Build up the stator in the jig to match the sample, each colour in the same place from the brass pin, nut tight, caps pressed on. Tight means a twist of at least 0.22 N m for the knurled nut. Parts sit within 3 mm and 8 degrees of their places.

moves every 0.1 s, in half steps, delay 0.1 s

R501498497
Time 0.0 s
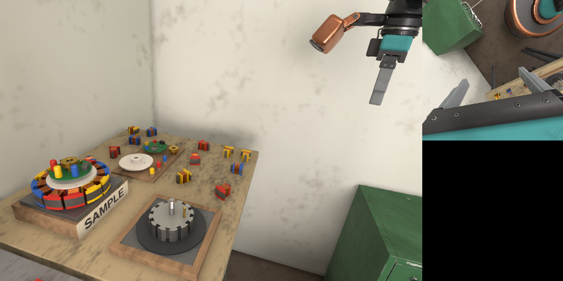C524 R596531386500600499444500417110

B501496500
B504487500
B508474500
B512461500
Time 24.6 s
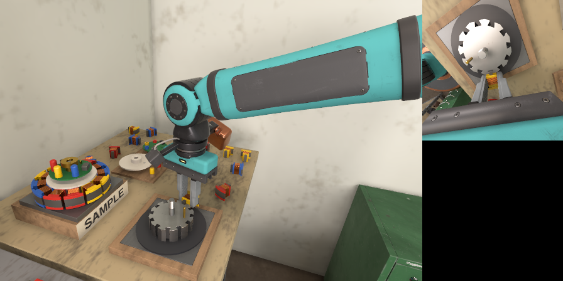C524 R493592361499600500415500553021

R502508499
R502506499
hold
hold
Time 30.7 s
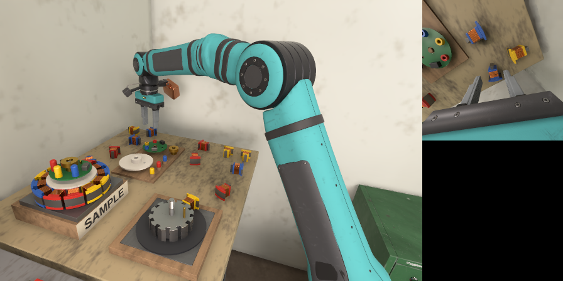C524 R446593474500600500418500558049

R499528498
R499520498
R500512500
R499506498
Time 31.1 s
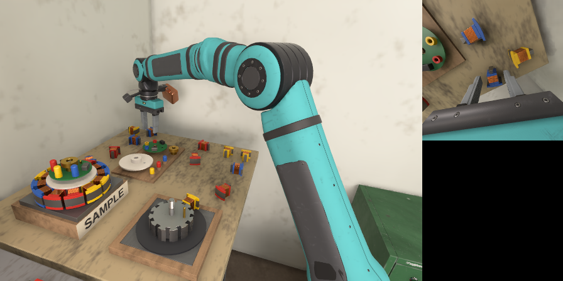C524 R445598475500600500418500557049

hold
hold
hold
R501496497500500500460
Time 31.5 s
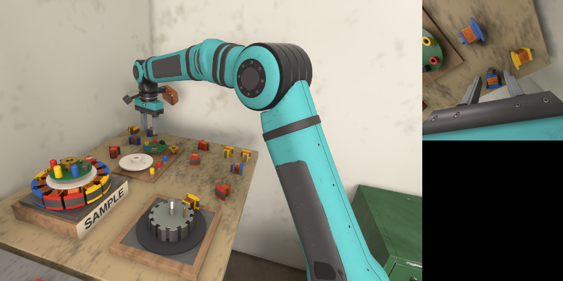C524 R445598475500600500418500557049

R501496497500500500460
R501496497500500500466
hold
hold
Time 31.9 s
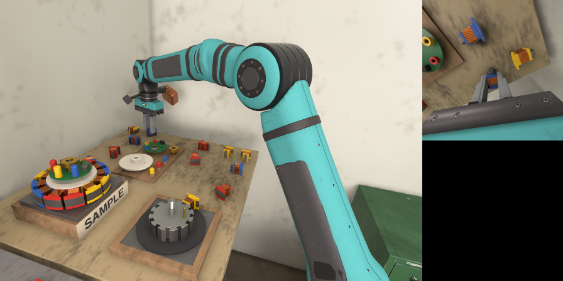C524 R445598475500600500418500557021

hold
R501486497
R501472497
R502448499
R502428495503498501500
R508416477502492499500
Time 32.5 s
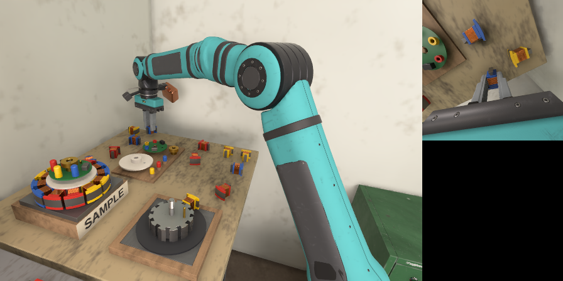C524 R446591474500600500417500556021

R515414451500486500500
R524432420500478500500
R532458395500472500500
R537478380500468500500
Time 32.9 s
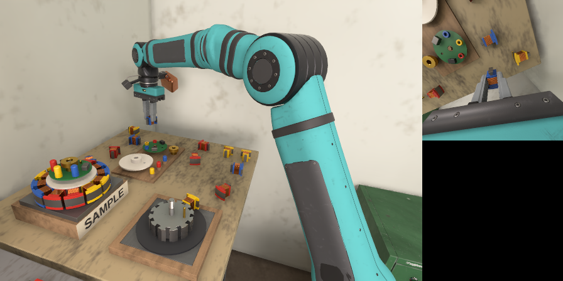C524 R449582463500600500411500546021

R539488375500466500500
R540492372500466500500
R540492372500466500500
R539492371500466500500
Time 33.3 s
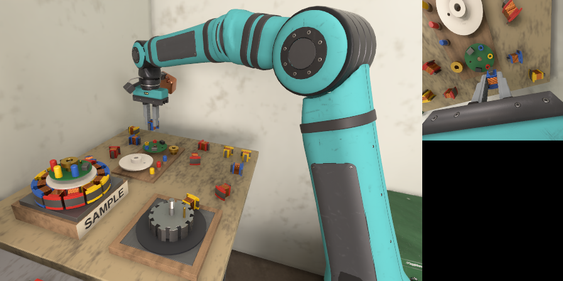C524 R455581446500600500405500531021

R540490372500466500500
R540492372498466501500
R538492373498466501500
R538494373498466501500
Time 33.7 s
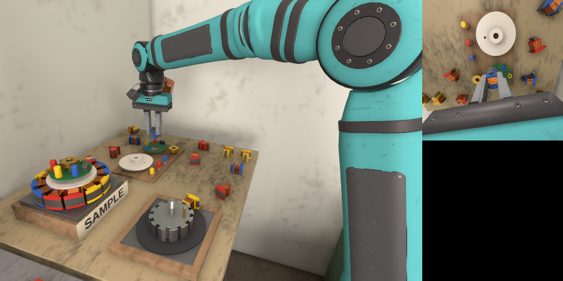C524 R461580426499600500401499513021

R540492372500466500500
R540492372500466500500
R540492372500466500500
R539492375500466500500
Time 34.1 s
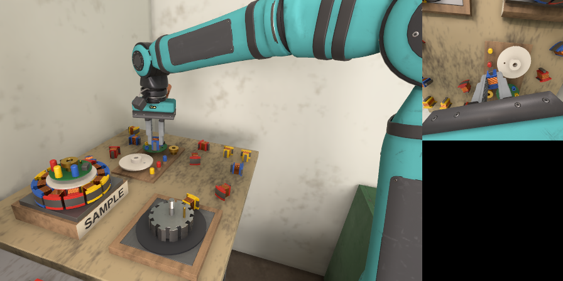C524 R467580404500600500400500492021

R539492375498466501500
R541492374498466501500
R541494374498466501500
R541494374500466500500
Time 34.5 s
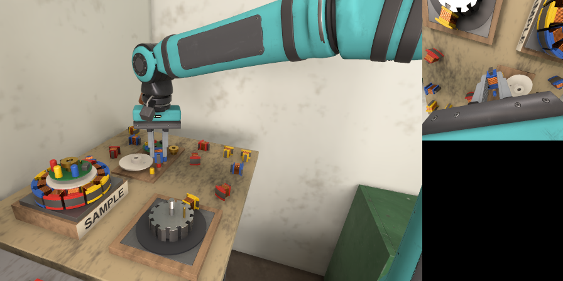C524 R473579387499600500403499476021

R539496375500466500500
R536494385499468498500
R533496399497472499500
R524504424498480501500
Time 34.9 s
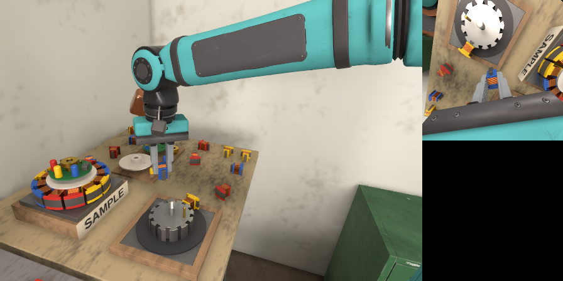C524 R478578369500600500409500459021

R515514445498486501500
R506518467
R500520483
R500516494
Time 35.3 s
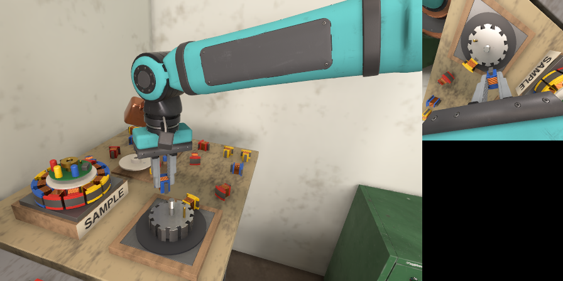C524 R480581362500600499411500454021

R499510498
R501506497
hold
R502500499
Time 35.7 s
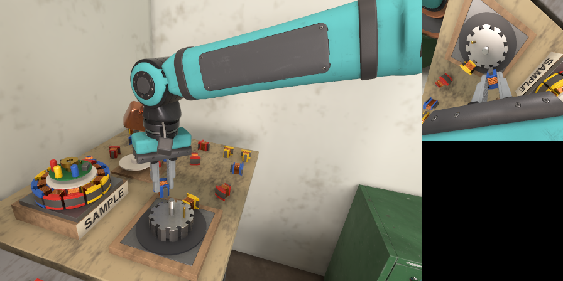C524 R480583362500600499411499454021

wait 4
R503498501
hold
hold
hold
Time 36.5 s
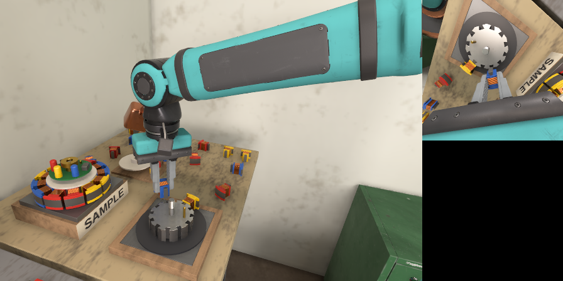C524 R480583362500600499411499454021

R500500500
R500502500
R499506498
R501506497
R501506497
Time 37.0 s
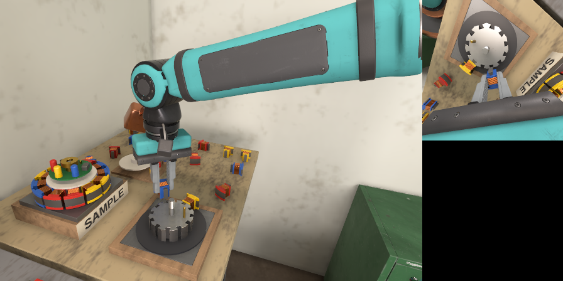C524 R480584362500600499411500454021

R502506499
R502506499
R502506499
R502504499
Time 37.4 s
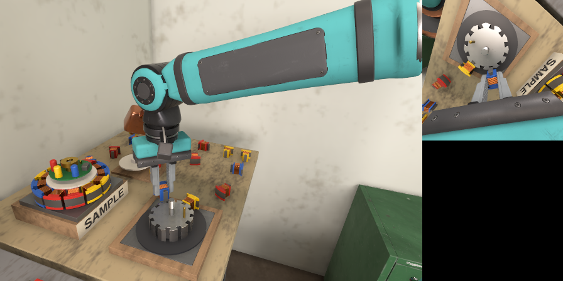C524 R480585362500600499411499454021

R502504499
hold
R502502499
hold
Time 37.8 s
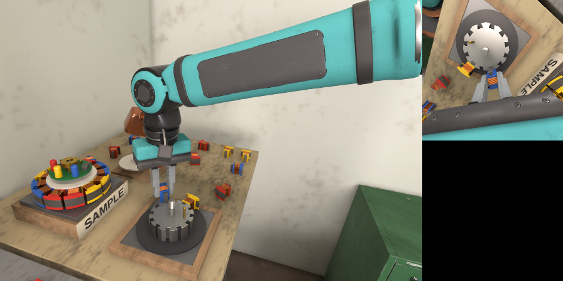C524 R480586362500600499411499454021

hold
hold
R502502499
R502504499
R502510499
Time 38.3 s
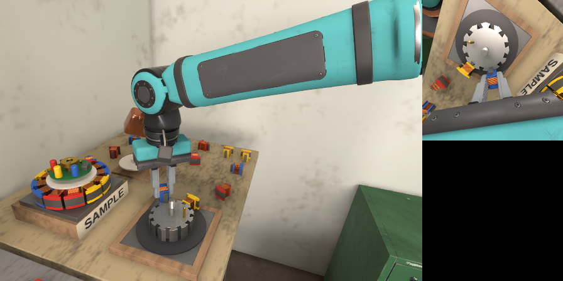C524 R480587362500600499411499454021

R502514499
R502518499
R502520499
R502520499
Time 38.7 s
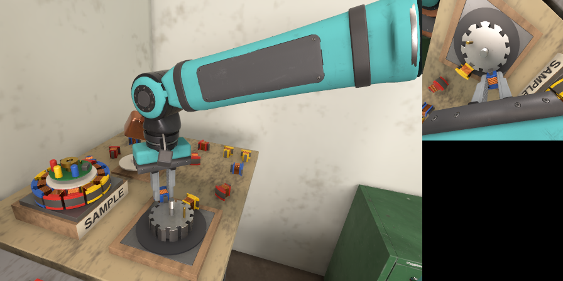C524 R479590362500600499411499454021

R502518499
R502512499
R503508501
R503504501
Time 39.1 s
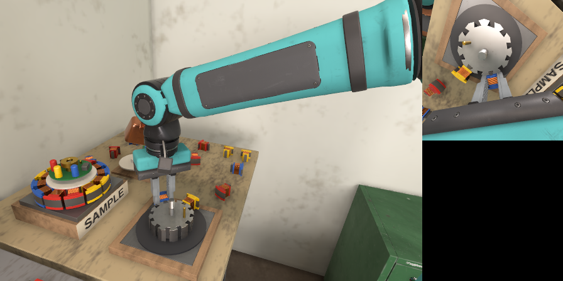C524 R479593362500600499411499454021

R503504501
hold
hold
R503504501500500500517
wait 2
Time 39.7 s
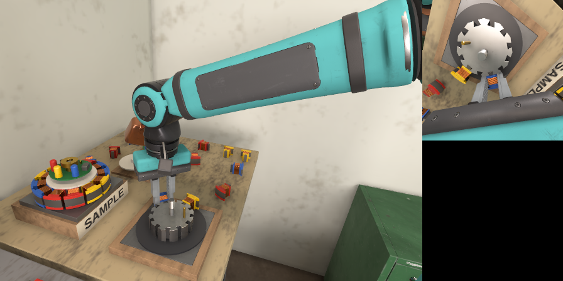C524 R480593362500600499411499454038

hold
hold
hold
R501484497
R502472499500500500504
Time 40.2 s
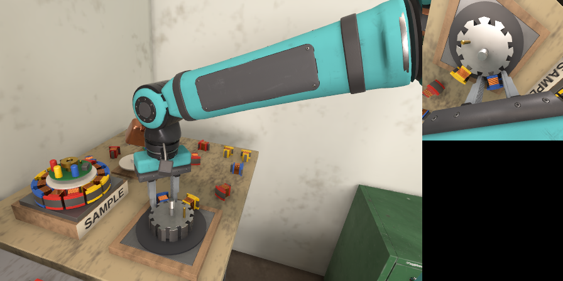C524 R480594362500600499411499454038

R511458511500502500500
R524454527500506500500
R545462555500514500500
R566476579500522500500
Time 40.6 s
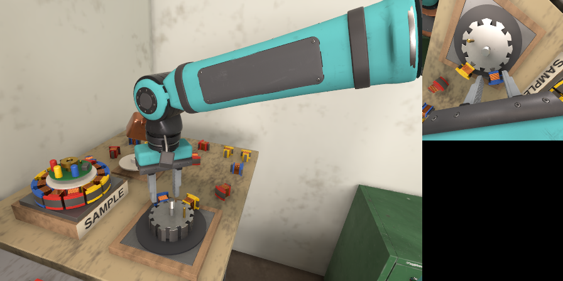C524 R481588365500600499410499455042

R577488598500526500500
R585494606502528499500
R586498608502530499500
R586498610502530499505
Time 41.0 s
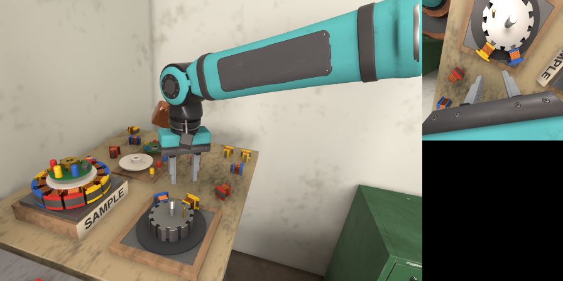C524 R493586379499600499405499468042

R586500610502530499500
R588500609502530499500
R590500609501528497500
R590500609501528497500
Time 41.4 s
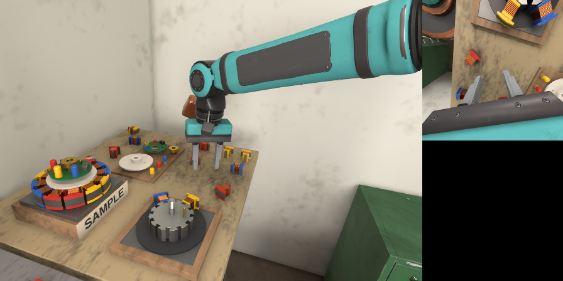C524 R506586396499600499401499484047

R588500609501528497500
R588500609502530499500
R588498609502530499500
R587498607502530499504
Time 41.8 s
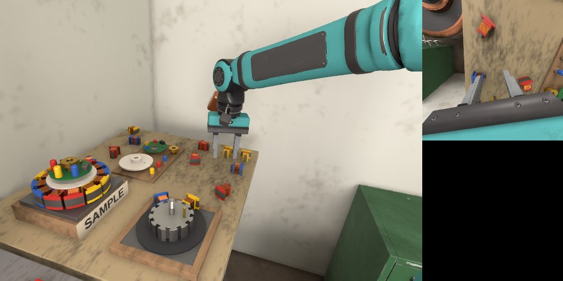C524 R521586415499600499400499502047

R582498599501526497500
R571500588501522497500
R555508569501516497497
R541518550502512499500
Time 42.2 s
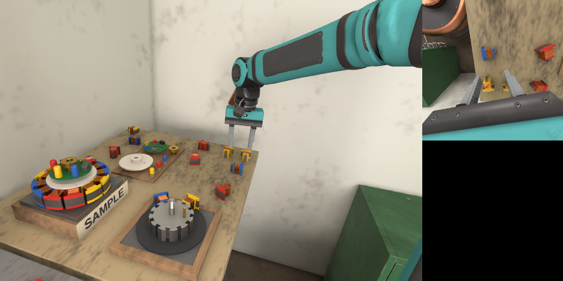C524 R532586430499600499401499514050

R526522533
R516522519
R511516511
R506510504
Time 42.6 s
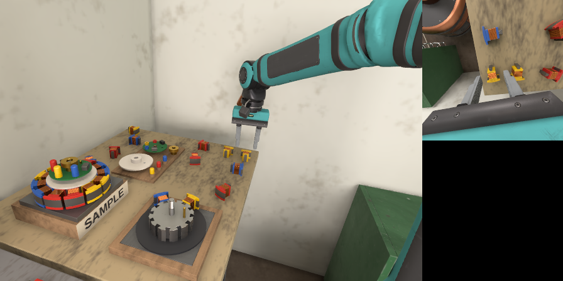C524 R536590434499600499402499517048

hold
R502500499
R500498500
hold
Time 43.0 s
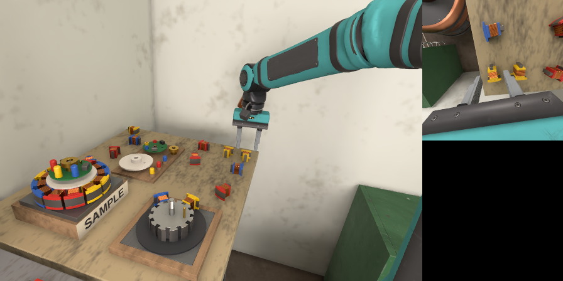C524 R536591435499600500402499517048

hold
hold
R501498497
hold
R500498496
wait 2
R499504498
R500510500
